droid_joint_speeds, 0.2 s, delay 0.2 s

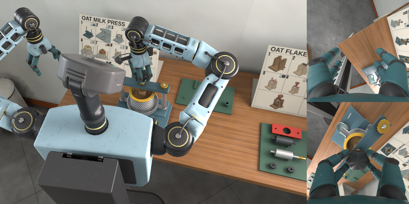R joints 109 32 -81 109 -68 102 -131, 379 -69 278, 0 0 -100, 85 53 0, 38, tips 19 -27 131, 19 27 131, -19 29 132, -19 -28 132. L joints 110 73 -85 111 -75 111 3, 402 329 270, 0 0 -100, 79 -61 0, 84, tips 18 50 131, 19 -50 131, -19 -50 131, -19 50 131. Torso joints 690. Base. Camera -347 -228 1083, 59 9 -80, 13 -99 -2

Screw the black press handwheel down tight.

[0.22, 0.02, -0.24, 0.01, 0.12, -0.16, 1.76, 0.82, 0.000, 0.000, 0.000, 0.000, 0.000, 0.000, 0.000, 0.000, 0.000, 0.000, 0.000, 0.000, 0.00, 0.01, 0.00, 0.01, 0.00, 0.00, 0.00, 0.25, 0.000, 0.000, 0.000, 0.000, 0.000, 0.000, 0.000, 0.000, 0.000, 0.000, 0.000, 0.000, 0.002, 0.000, 0.000, 0.00]
